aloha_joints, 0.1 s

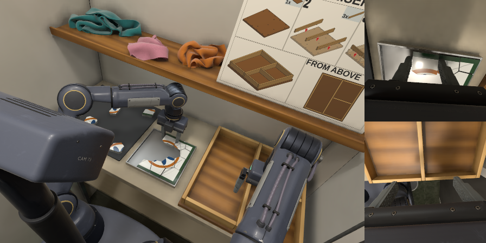R joints 1 -14 -2 86 -21 105 -9, 279 -362 173, 0 0 -100, 0 -100 0, 110. L joints -16 41 32 73 -34 88 53, 470 -9 31, 0 0 -100, 4 -100 0, 52. Torso joints 305. Base. Camera -87 -225 717, 68 21 -70, 41 -91 12
[-0.286, 0.708, 0.553, 1.275, -0.600, 1.528, 0.926, 0.47, 0.021, -0.239, -0.038, 1.506, -0.372, 1.835, -0.163, 1.00, 0.305, 0.000, 0.000, 0.000]

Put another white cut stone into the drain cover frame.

[-0.286, 0.707, 0.553, 1.274, -0.600, 1.529, 0.925, 0.61, 0.021, -0.239, -0.038, 1.506, -0.372, 1.834, -0.163, 1.00, 0.305, 0.000, 0.000, 0.000]
